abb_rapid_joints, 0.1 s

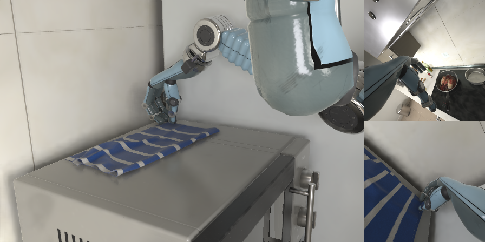R joints 10 63 43 63 28 -73 -2, 336 -800 1294, -17 -2 -99, 64 -76 -10, 14, tips 16 74 126, 25 104 127, 6 104 127, -11 105 122, -27 108 106. L joints 98 42 -55 107 61 -101 78, 514 -19 1519, 0 0 -100, -100 0 0, 108, tips 16 -23 126, 25 -155 127, 7 -155 127, -11 -156 122, -28 -156 103. Torso joints 705. Camera 485 45 1523, -21 -94 -27, -98 22 -2
T_ROB_R: MoveAbsJ [9.9,62.7,43.4,62.6,28.0,-73.4,-1.6], vmax, fine, tool0;
T_ROB_R: g_MoveTo 14.0;
T_ROB_R: Set_thumb [16.4,73.7,126.0];
T_ROB_R: Set_index [24.7,103.9,127.1];
T_ROB_R: Set_middle [6.3,104.4,126.9];
T_ROB_R: Set_ring [-11.0,105.2,122.2];
T_ROB_R: Set_little [-27.4,107.6,106.2];
T_ROB_L: MoveAbsJ [97.6,41.6,-55.3,106.8,61.0,-101.1,78.4], vmax, fine, tool0;
T_ROB_L: g_MoveTo 108.0;
T_ROB_L: Set_thumb [16.1,-22.9,126.4];
T_ROB_L: Set_index [24.9,-155.2,127.3];
T_ROB_L: Set_middle [6.5,-155.1,127.3];
T_ROB_L: Set_ring [-11.4,-155.8,122.5];
T_ROB_L: Set_little [-28.0,-155.7,103.1];
Set_torso [705.4];

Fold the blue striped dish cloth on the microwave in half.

T_ROB_R: MoveAbsJ [9.6,62.6,43.5,62.8,28.0,-73.5,-1.6], vmax, fine, tool0;
T_ROB_R: g_MoveTo 14.2;
T_ROB_R: Set_thumb [16.2,73.2,126.4];
T_ROB_R: Set_index [24.7,104.0,127.8];
T_ROB_R: Set_middle [6.3,104.9,127.1];
T_ROB_R: Set_ring [-11.0,105.7,122.1];
T_ROB_R: Set_little [-27.4,108.2,106.2];
